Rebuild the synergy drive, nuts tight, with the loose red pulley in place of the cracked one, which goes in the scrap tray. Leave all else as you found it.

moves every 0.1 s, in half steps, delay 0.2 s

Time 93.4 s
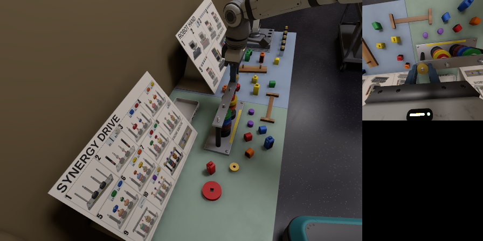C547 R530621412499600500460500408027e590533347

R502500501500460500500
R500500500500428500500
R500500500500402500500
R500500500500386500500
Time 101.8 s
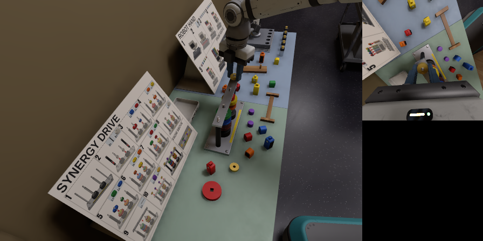C547 R530620412499600500582501442027e590533346

R502498501500380500500
R500498500500380500500
R500498500500378500500
R500498500500378500500
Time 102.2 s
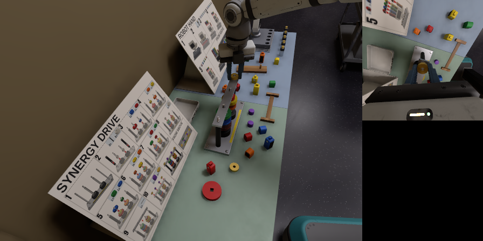C547 R530620412499600500598501522027e590533346

R500498500500378500500
R500498500499378502500
R500498500499378502500
R500498500500380500500
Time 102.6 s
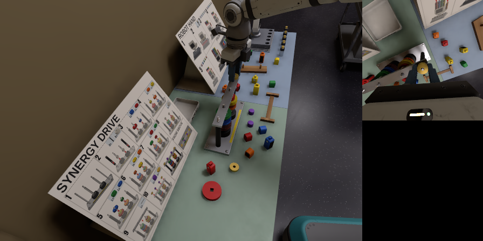C547 R530620412499600500549500587027e590533346

R500498500500380500500
R500498500500378500500
R500498500500378500500
R500498500500378500500
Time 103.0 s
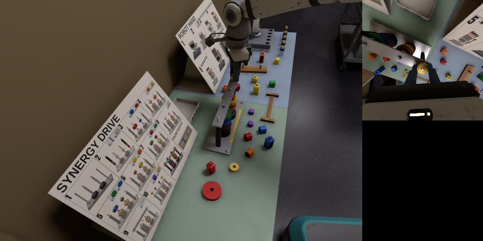C547 R530620412499600500469499595027e590533346

R500498500500378500500
R500498500500378500500
R500498500500380500500
R500498500500390500500
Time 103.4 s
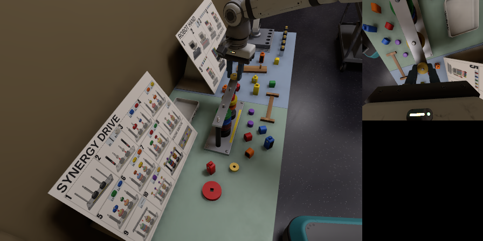C547 R530620412499600500408499540027e590533346

R500498500500408500500
R500498500500438500500
R500498500500470500500
hold
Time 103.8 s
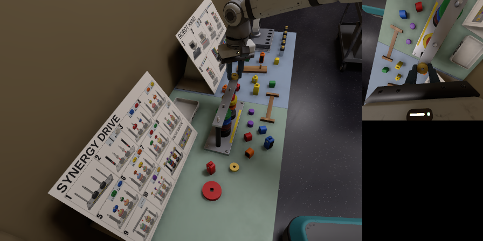C547 R530620412499600501404500471027e590533346

hold
R500500500500500500510
hold
hold
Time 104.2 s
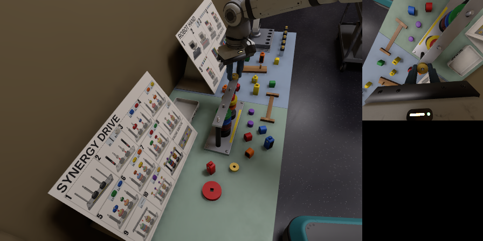C547 R530620412499600501407500464027e590533346

hold
R503500499500504500500
R503498499500526500500
R500498500500554500500
